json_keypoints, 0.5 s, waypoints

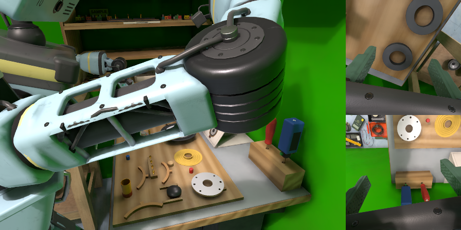R 504 -191 376, 0 0 -100, 0 100 0, 110. L 369 499 104, 1 -1 -100, -100 -4 -1, 82. Base. Camera 175 -578 505, 37 83 -42, 91 -42 -3
{"right": {"points": [503.3, -191.5, 496.5, 503.7, -256.2, 376.3, 503.8, -126.2, 376.6]}, "left": {"points": [368.0, 499.9, 224.0, 317.6, 496.4, 103.7, 419.9, 500.9, 104.3]}, "base": [0.0, 0.0, 0.000]}

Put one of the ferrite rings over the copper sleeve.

{"right": {"points": [503.5, -191.3, 496.6, 503.9, -256.1, 376.5, 503.9, -126.1, 376.7]}, "left": {"points": [366.5, 533.9, 169.0, 315.7, 530.5, 48.8, 418.0, 536.5, 49.1]}, "base": [-0.1, -0.1, 0.000]}
